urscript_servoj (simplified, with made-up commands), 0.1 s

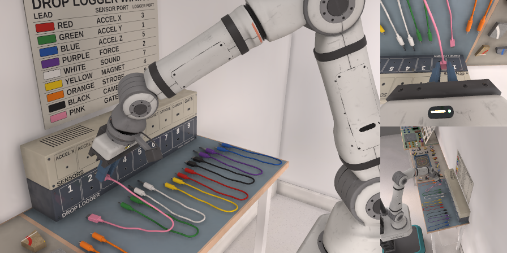R joints -36 16 107 -25 35 48, 551 289 931, 47 4 -88, -9 100 0, 15. Torso joints 350. Camera -14 751 1340, 54 -75 -39, -81 -58 0
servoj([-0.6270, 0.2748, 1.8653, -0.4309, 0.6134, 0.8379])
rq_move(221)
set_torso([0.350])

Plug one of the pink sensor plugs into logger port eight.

servoj([-0.6778, 0.2508, 1.7450, -0.6252, 0.7773, 1.1462])
rq_move(254)
